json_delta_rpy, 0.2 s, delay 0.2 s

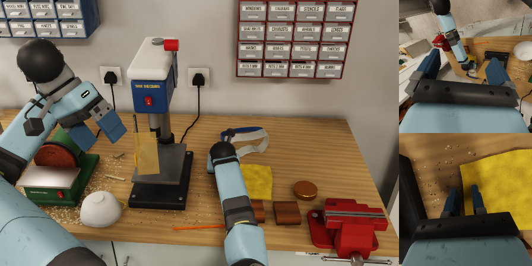R 749 230 28, 41 40 -82, 70 -72 0, 26. L 327 133 406, 29 -45 -85, -24 82 -52, 94. Camera 89 -453 818, 53 64 -56, 76 -65 -2

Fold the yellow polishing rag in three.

{"right": {"position": {"x": 0.3, "y": 0.0, "z": -0.7}}, "left": {"position": {"x": 0.0, "y": 0.1, "z": 0.5}}}
